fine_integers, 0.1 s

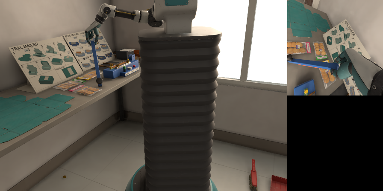R 462 -424 1019, 0 0 -100, 97 26 0, 6, tips 15 32 124, 15 62 125, 7 45 63, -10 43 56, -22 42 51. Base. Camera 96 1105 1277, 3 -92 -38, -100 -2 -5
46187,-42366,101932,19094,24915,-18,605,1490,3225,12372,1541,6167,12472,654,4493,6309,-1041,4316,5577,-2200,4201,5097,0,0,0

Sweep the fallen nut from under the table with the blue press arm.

45651,-40469,103392,19093,24962,2,0,1660,5205,11668,1857,4259,11752,648,4445,6333,-1016,4265,5591,-2136,4114,5164,4,-4,3
